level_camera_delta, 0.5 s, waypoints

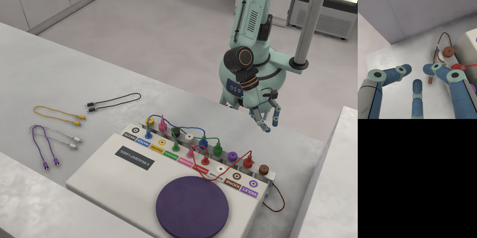R 312 837 823, 46 78 -43, -89 39 -24, 24, tips 0 -20 147, 17 10 147, -17 10 147. Base. Camera 1027, 1 70 71, 100 -1 0

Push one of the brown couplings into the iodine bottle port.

R486542498513558465501t500500500i500500500m500500500 B500500500
